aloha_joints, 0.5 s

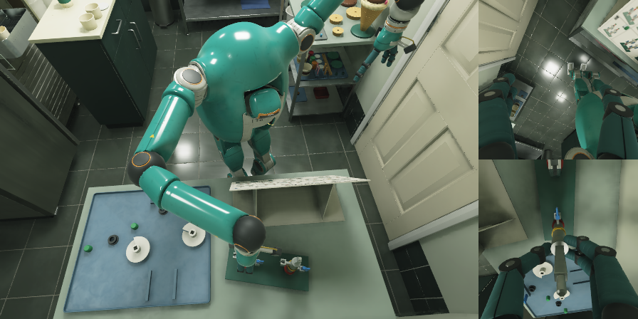R joints 84 69 -67 79 94 -94 70, 527 -357 186, -1 -2 -100, 75 -66 1, 15, tips 0 -17 145, 12 16 146, -12 15 146. L joints 9 132 20 115 -44 88 -56, 300 321 360, 0 0 -100, 0 -100 0, 126, tips 0 75 145, 12 -74 147, -12 -74 147. Torso joints 484. Base. Camera 636 -427 939, -44 26 -86, 56 83 -3
[0.163, 2.310, 0.356, 2.010, -0.759, 1.533, -0.970, 1.00, 0.000, 0.075, 0.145, 0.012, -0.074, 0.147, -0.012, -0.074, 0.147, 1.475, 1.209, -1.173, 1.381, 1.638, -1.635, 1.217, 0.12, 0.000, -0.017, 0.145, 0.012, 0.016, 0.146, -0.012, 0.015, 0.146, 0.484, 0.000, 0.000, 0.000]

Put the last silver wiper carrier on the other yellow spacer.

[0.162, 2.310, 0.356, 2.010, -0.759, 1.533, -0.970, 1.00, 0.000, 0.075, 0.145, 0.012, -0.074, 0.147, -0.012, -0.074, 0.147, 1.474, 1.209, -1.174, 1.381, 1.638, -1.635, 1.217, 0.19, 0.000, -0.022, 0.145, 0.012, 0.021, 0.147, -0.012, 0.020, 0.147, 0.484, 0.000, 0.000, 0.000]
